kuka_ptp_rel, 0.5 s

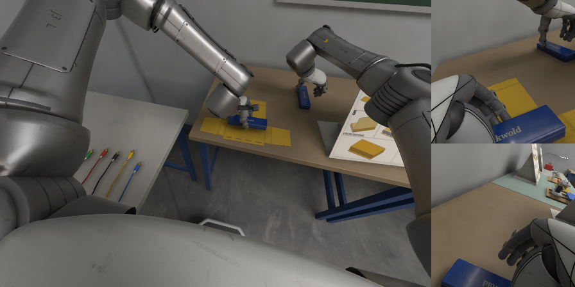R joints 80 32 -70 46 -138 92 -57, 836 -263 51, 32 -5 -94, 3 -100 7, 64, tips 12 11 134, 25 90 135, 6 91 135, -11 92 131. L joints 108 39 -112 114 -140 47 -43, 580 -11 46, 6 -37 -93, -100 -2 -6, 40, tips 14 -20 134, 25 -76 135, 6 -76 135, -11 -76 131. Torso joints 673. Base. Camera 127 16 510, 55 13 -83, 23 -97 0

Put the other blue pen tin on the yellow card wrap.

R: PTP_REL {A1 -0.56, A2 -0.63, A3 -0.11, A4 -0.89, A5 -0.32, A6 -0.81, A7 0.19}
R: GRIP(62.3)
R: SET_thumb({thumb_x -0.2, thumb_y 1.0, thumb_z 0.0})
R: SET_index({index_x 0.0, index_y -1.4, index_z 0.0})
R: SET_middle({middle_x 0.0, middle_y -1.0, middle_z 0.0})
R: SET_ring({ring_x 0.0, ring_y -1.7, ring_z 0.0})
L: PTP_REL {A1 -1.21, A2 -0.31, A3 0.01, A4 -0.46, A5 -1.16, A6 0.18, A7 0.23}
L: GRIP(25.3)
L: SET_thumb({thumb_x -0.9, thumb_y 0.7, thumb_z -0.2})
